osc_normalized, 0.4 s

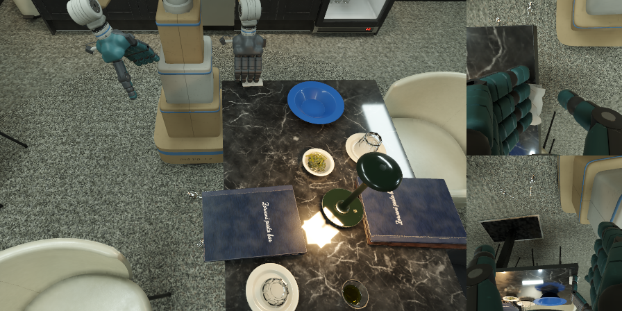R 348 -134 881, 5 37 -93, -99 15 0, 156, tips 0 -96 181, 43 93 184, 14 93 184, -14 93 184, -43 93 184. L 214 288 764, 20 0 -98, -98 0 -20, 43, tips 0 36 180, 43 -33 184, 14 -33 184, -14 -33 184, -43 -33 184. Camera 1159 179 1630, -51 4 -86, 3 100 2

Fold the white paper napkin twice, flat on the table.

[0.000, 0.000, 0.000, 0.000, 0.000, 0.000, -1.00, 0.000, 0.000, 0.000, 0.000, 0.000, 0.000, 0.000, 0.000, 0.000, 0.000, 0.000, 0.000, 0.000, 0.000, 0.000, -0.012, 0.002, -0.049, -0.002, -0.387, -0.001, 0.51, 0.000, -0.010, 0.000, 0.000, 0.005, 0.000, 0.000, 0.011, 0.000, 0.000, 0.011, 0.000, 0.000, 0.011, 0.000]
